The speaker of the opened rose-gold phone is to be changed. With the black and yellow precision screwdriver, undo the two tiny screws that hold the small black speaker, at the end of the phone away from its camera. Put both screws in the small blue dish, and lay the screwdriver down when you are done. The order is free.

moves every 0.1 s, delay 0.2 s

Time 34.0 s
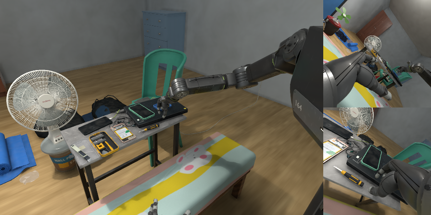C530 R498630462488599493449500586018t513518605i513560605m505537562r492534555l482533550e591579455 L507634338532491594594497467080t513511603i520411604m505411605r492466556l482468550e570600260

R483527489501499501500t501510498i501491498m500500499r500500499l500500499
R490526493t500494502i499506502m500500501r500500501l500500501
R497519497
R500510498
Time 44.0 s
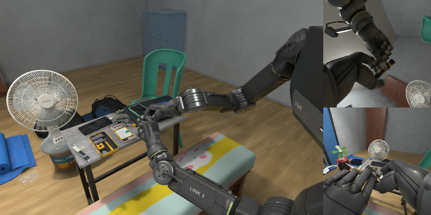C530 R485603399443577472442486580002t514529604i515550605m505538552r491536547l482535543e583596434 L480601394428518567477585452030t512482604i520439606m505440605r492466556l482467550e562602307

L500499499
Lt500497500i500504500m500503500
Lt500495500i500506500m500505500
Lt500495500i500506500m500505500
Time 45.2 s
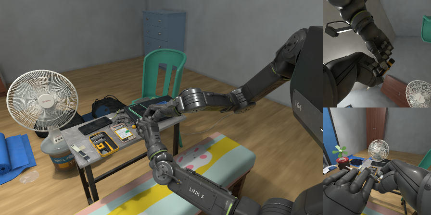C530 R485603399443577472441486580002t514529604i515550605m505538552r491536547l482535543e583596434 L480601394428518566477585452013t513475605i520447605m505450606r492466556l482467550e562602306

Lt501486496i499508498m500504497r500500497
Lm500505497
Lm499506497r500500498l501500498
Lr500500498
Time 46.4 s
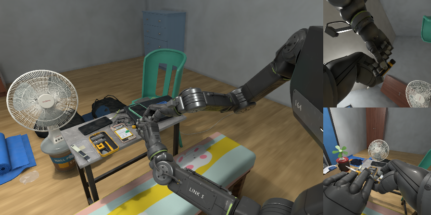C530 R485603399443577472442486580006t514526605i515552606m505538552r491536547l482535543e583596434 L480601394428518566477585452010t512473604i520450606m505451605r492467550l482467545e562602306

Ri499506500m500499507r500499506l500498505
Rm500500505r500499505 Lr499499499l500499499
Ri499501500m500501504r500500503l500500502
Rr500500502l501500501
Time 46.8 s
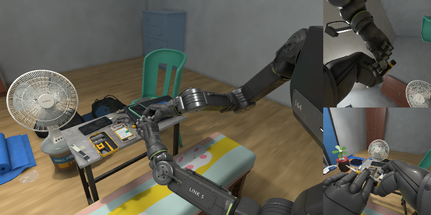C530 R485603399443577472442486580017t513519605i514560605m505536558r491535550l481534546e583596434 L480601394428518566477585452010t512473604i520450606m505451605r492466548l482466543e562602306

R502497500r500500502l501500501
R504495501m500500501
R507491502l500500501
R509488503l500500501
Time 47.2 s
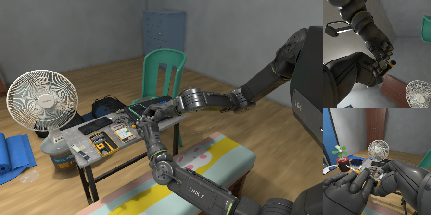C530 R485603399443577472442486580019t513517605i513561605m505537562r491534554l482533548e583596434 L480601394428518567477585452010t512473604i520450606m505451605r491465547l482465543e562602306

R508489503
hold
hold
hold
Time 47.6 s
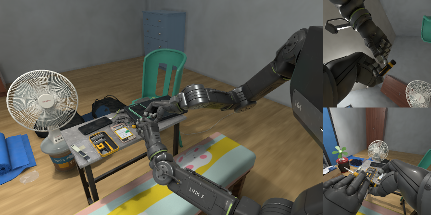C530 R487599400443577472442486580019t513517605i513561605m505537562r491534555l482533550e584595436 L480601394428518567477585452010t512473604i520450606m505451605r491465547l482465543e562602306

hold
Ri500501501m500500501
Rt500494501i501508502m499501509
R501499499t500484501i502515501m498511528
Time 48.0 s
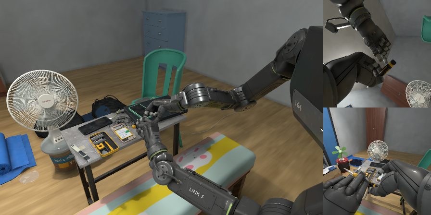C530 R487599401443577472442486580019t513517605i513561605m505537562r491534555l482533550e584595436 L480601394428518566477585452010t512473604i520450606m505451605r491465547l482465543e562602306

Rt500476499i504520499m499536539
Rt500478498i503517498m499548532
Ri505513498m502536515 Lt503488497i498508497r500499500
Rm502521501
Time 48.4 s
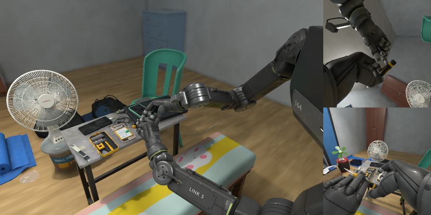C530 R487599401443577472442486580046t513503606i515576607m504547591r491534555l482533550e584595436 L480601394428518567477585452010t512473604i520450606m505451605r491465547l482465543e562602306

Rm501510499
Rm500506499
R501499499500500501500t500506501i501495500m500493500 L500499499502500498500m500503499
R501499499498499504500t500512501i500489500m500488500 L499500499505501495500e496499499
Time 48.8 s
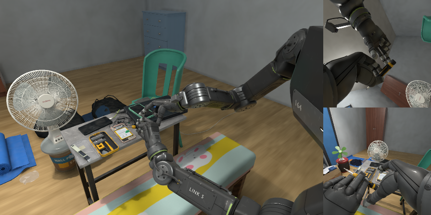C530 R487599401443577472442486580080t513490603i519587605m505587605r491534555l482533550e584595436 L480601394428518566477585452010t512474605i520450605m505451605r491464547l482465542e562602306

R502499500496499506500t500516501i500490500m500488500 L499501499507502491500
R502500500494498508500t500513500i500494499m500488500 L499502498509503488500e492497496
R502500500494499508500t500512500i500493499m500488500 L499503498510503485500
R502501500494499508500t500514500i500489500m500488500 L498503498511504484500e492496497
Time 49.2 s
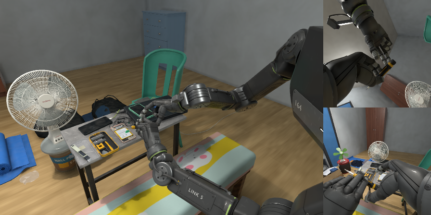C530 R487599400441575470441485580063t513501604i520576606m505578605r491534555l482533550e586595437 L479601394429519568481588456010t512474605i520450605m505451605r491464547l482465542e561602306

R501500500494499508500t500506500i500489500m500489500 L499504499512504484500e493497498
R501501500494498509500t500504500i500490500m500495500 L498504499512503485500e492497498
R501500500494498509500t500503500i500495500m500496500 L499504499511503485500e493497499
R501501500495499509500i500496500 L499504499511503485500e494497499
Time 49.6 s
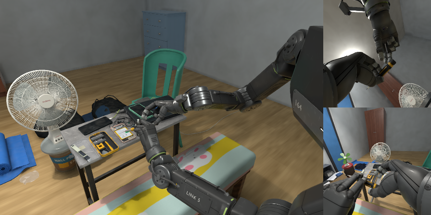C530 R488599401435567464442486580036t513516605i520566606m505564605r491534555l482533550e591596437 L479602394436522574495595468010t512474605i520450605m505451605r491464547l482465542e559601305

R501501499496499507500t500502500m500498500 L499503499511504485500e494497499
R500501498t500507499i500495499m500496499r500500499l500500499 L500504499511504484500
R499503498t500501500i501500500m501500500r500499500l501500500 L500503499511504484500e494497500
R497504497499500501500i500501500m500501500 L500504500511503484500e494496500
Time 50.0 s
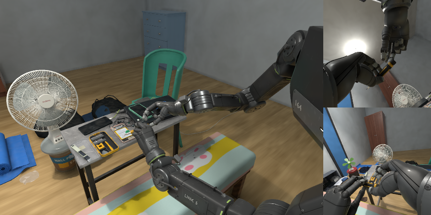C530 R487599401429558459442485580029t513518605i520560606m505560605r491534555l482533550e595597437 L479604394443523579511597480010t512474605i520450605m505451605r491464547l482465542e557600304

R496505497l500500501 L500504500512503485500e493496500
R495506496 L500504500512503485500e494497500
R496506497 L501503500510503486500e495497500
R496505497 L501502500508503488500
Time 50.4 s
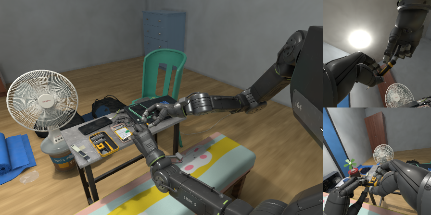C530 R486600400429556458442485580027t513520604i520559605m505559605r491534555l482533550e595597436 L479605394450521584529596493010t512474605i520450605m505451605r491464547l482465542e555599304

R498504498 L501502500506502492500
hold
L501500499
hold
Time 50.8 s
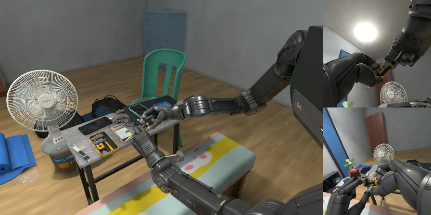C530 R485602399429556458442485580028t512519605i520560605m505560605r491533555l482533550e594598435 L479607395456519588542591501010t512474605i520450605m505451605r491464547l482465542e554598304

hold
hold
hold
hold
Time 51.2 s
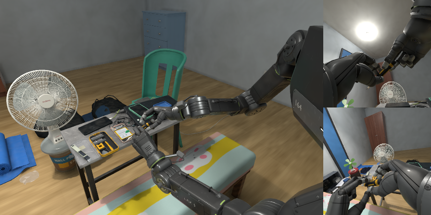C530 R485603399429556458442485580028t512519605i520560605m505560605r491533555l482533550e595598435 L479607395457518588543590502010t512474605i520450605m505451605r491464547l482465542e554598304

R501500499
hold
hold
hold
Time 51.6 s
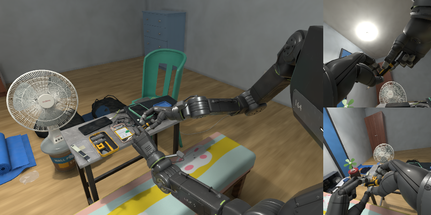C530 R485603399429556458442485580028t512519605i520560605m505560605r491533555l482533550e595598435 L479607395457518588543590502010t512474605i520450605m505451605r491464547l482465542e554598304

Rt500506500i500495500m500495500
hold
R501499499i500495500m500495500
Rt500504500i500495500m500495500
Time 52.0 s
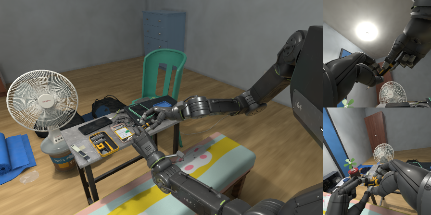C530 R485603399429556458442485580026t513520605i520559605m505559605r491533555l482533550e595598435 L479607395456518588543590502010t512474605i520450605m505451605r491464547l482465542e554598304

Rt500504500i500495500m500495500
Rt500504500i500494500m500495500
Rt500505500i500495500m500495500
Rt500504499i500498499m500498499
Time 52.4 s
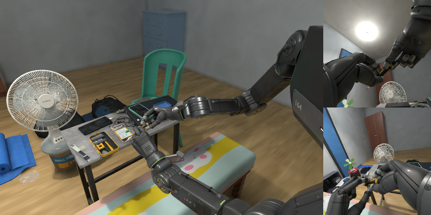C530 R485603399429556458442485580013t513526605i520552606m505552605r491533555l482533550e595598435 L479607395456518588543590502010t512474605i520450605m505451605r491464547l482465542e554598304

Rt501511496i499497498m500495497r500501498l501500498
Rt502517493i499494497m500492495r500500497
Rt502517493
R501499499t501513495r500500498l501500498
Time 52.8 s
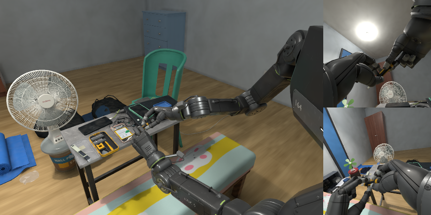C530 R485603399429556458442485580008t513528605i520548605m505551606r491534555l482533550e595598435 L479607395457518588543590502010t513474605i520450605m505451605r491464547l482465542e554598304

Rt500512496r500500498
Rr500500498l500500498
Rr500500498l500500498 Lt501488496
hold
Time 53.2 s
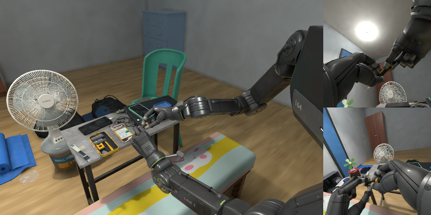C530 R485603399429556458442485580007t513530604i520548605m506551605r492534552l483533547e595598435 L479607395457518588543590502010t513474605i520450605m505451605r491464547l482465542e554598304

Rm499492497r500500498l500501498 Lt501491497i499506498m500502499
Lt500497499i500502499m500501499
R501499499 Lt500501500i500499500m500499500
Ri499495499r500501499l500501499 Lt500501500i500499500m500499500
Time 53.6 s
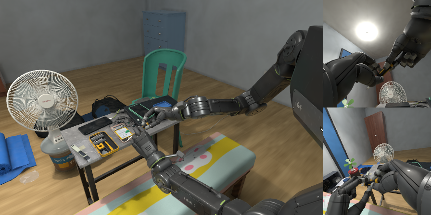C530 R485603399429556458442485580007t513529604i520547604m505550605r492533550l482533545e595598435 L479607395457518588543590502010t513474604i520450605m505451605r491464547l482465542e554598304

Lt500502500i500498500m500498500
Lt500502500i500498500m500497500
Lt500505500i500494500m500493500r500501501l500501501
Ri499495498r500501499 Lt500511500i500489500m500488500r500501504
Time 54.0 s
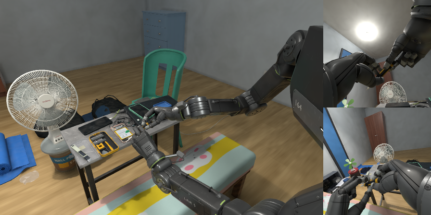C530 R485603399429556458442485580006t513530604i520547605m505550605r492534548l482535544e595598435 L479607394457518588543590502014t512476605i520448606m505450605r491464547l482465542e554598304

Lt500511500i500488500m500487500r500501503l500501503
Lt500507500r500501506
Lt500502500r500501504l501501505
Lr500501504
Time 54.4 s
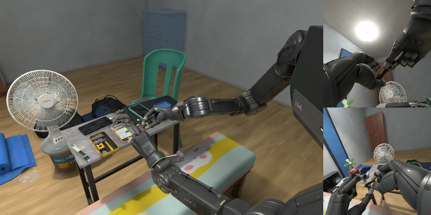C530 R485603399429556458442485580006t513530604i520547605m505550605r492535547l482535543e595598435 L479607394456518588543590502034t512485605i520438606m505438605r492465550l481466544e554598304

Lr500500502
L501499497
L503498495l500500501
L507496487l500500501
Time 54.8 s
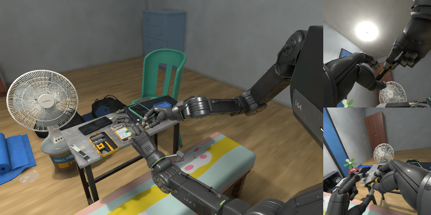C530 R485603399429556458442485580006t513530604i520547605m505550605r492535547l482535543e595598435 L479607395456518588543590502041t512487605i520434606m505434605r492466555l482467549e554598304

L510495481
L509495483
hold
hold
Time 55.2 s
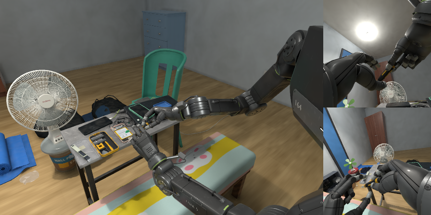C530 R485603399429556458442485580006t513530604i520547605m505550605r492535547l482535543e595598435 L480606391456519588543590502041t512487605i520434606m505434605r492466555l482467550e556600300

hold
hold
hold
L508498487
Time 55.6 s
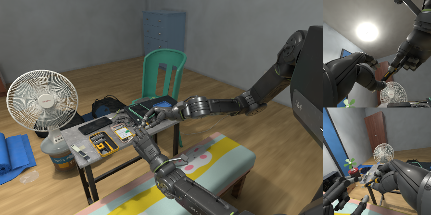C530 R485603399429556458442485580006t513530604i520547605m505550605r492535547l482535543e595598435 L482605389456519588543590502041t512487605i520434606m505434605r492466555l482467550e557601298

R500499500501500499500 L515496474
R495498506502502495500 L524494459
R490497512504503490500 L529493450
R484496519506505484500 L532494445
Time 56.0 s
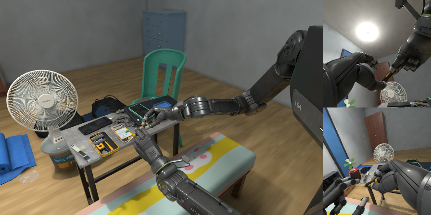C530 R485603399429556458442485580006t513530604i520547605m505550605r492535547l482535543e595598435 L483605386456519588543590502041t512487605i520434606m505434605r492466555l482467550e560602294

R480495524507506481500t501514495m500491496r500501499e460484508 L533496444
R478495526508507479500 L533497444
R478494526508507479500t501516494i498494497m500490495 L532498446
R483495522507506482500t502518493i498493497m499489495 L526498455
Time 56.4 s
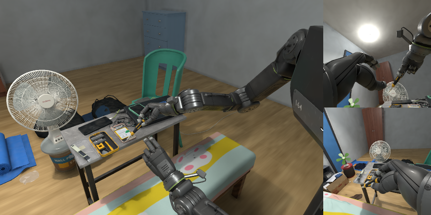C530 R480603405436569465444490582006t513530604i520547605m505550605r492535547l482535543e586595436 L493603369456519588543590502041t512487605i520434606m505434605r492466555l482467550e570605276

R485492510505503487500t502519493e467478506 L520499466e515490467
R486492500504500491500e463447532 L515499474
R491497510503503492500e465426547 L513499478
R495501520503505491500e474435538 L512500479
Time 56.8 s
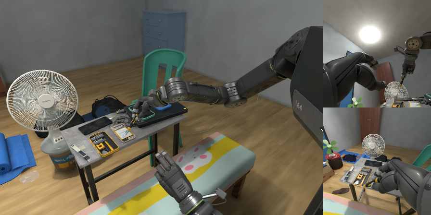C530 R474602412450583475447494585006t513530604i520547605m504550605r492536547l482535543e573589437 L503603353456519588543590502041t512487605i520434606m505434605r492466555l482467550e580603261

R495502526504507488500e475443522 L515499474
R488499525505506484500e467442508 L521499465
R481496526507507480500e460437498 L523499460
R478494529508508478500e458440487 L521500463
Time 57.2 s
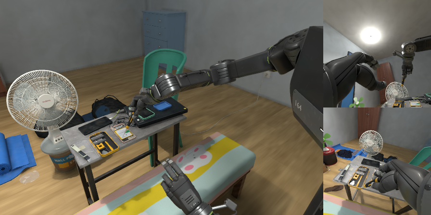C530 R471602416458589480450496587005t513531604i520548605m504550605r492536547l482535543e563569449 L507603345456519588543590502041t512487605i520434606m505434605r492466555l482467550e583600254

R477493530508508478500e459449477 L516499473
R477493530508507479500t501517493i498491497m501489494e461459469 L509500485
R479494527507506481500e465469465
R483494521506505485500e471478466
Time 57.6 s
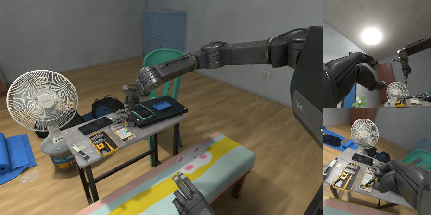C530 R465602424476597489456499590005t513531604i520548605m504550605r492536547l482535543e549549446 L513603334456519588543590502041t512487605i520434606m505434605r492466555l482467550e590594244

R488495514505504489500e480486471
R494496507
hold
Rt500515494i499494497m499490495l500500499 L501499500
